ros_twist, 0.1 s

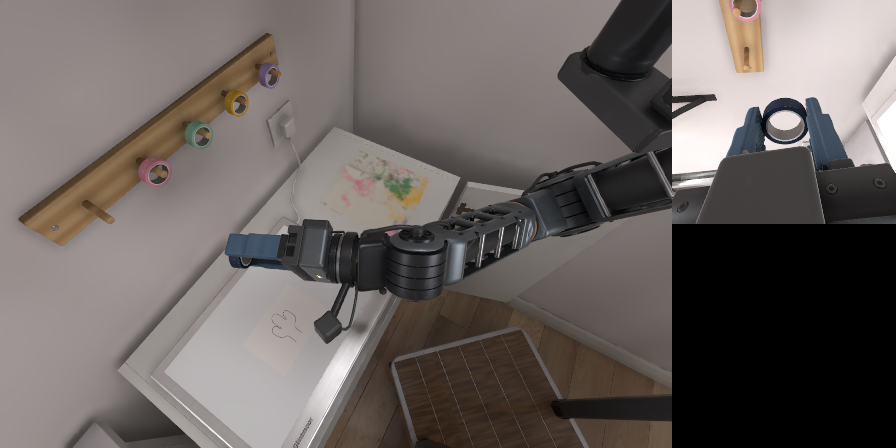R 454 571 1076, 37 92 -12, 12 -17 -98, 41. Camera 242 480 1446, 51 -9 -85, -22 -97 -4

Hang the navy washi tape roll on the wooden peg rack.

twist: {linear: {x: 0.030, y: 0.105, z: 0.049}, angular: {x: -0.10, y: -0.22, z: -0.41}}
gripper: {position: 0.035}
